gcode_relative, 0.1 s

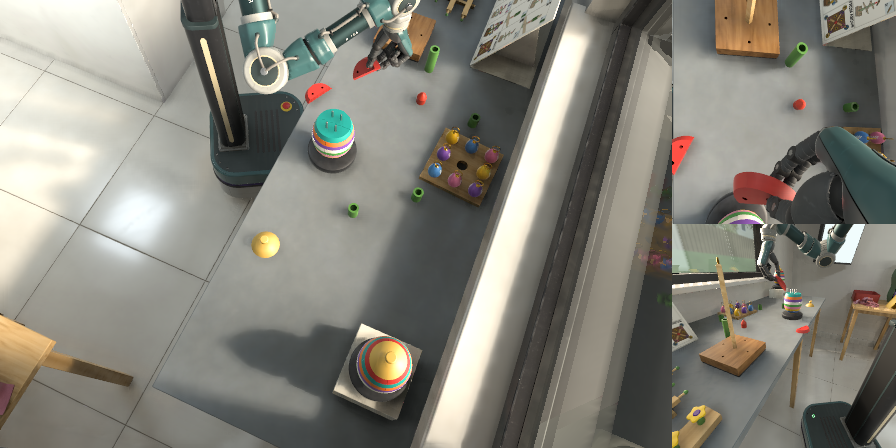R 352 -342 1038, -53 -22 -82, 77 29 -57, 9, tips 16 34 125, 24 57 126, 7 58 125, -10 43 56, -22 42 51. Base. Camera 125 -1168 2061, 8 37 -93, 99 -11 4

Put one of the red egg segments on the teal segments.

G91 G1 X-2.8 Y-5.9 Z3.1 A0.0 B-0.1 C-4.2 S0.0
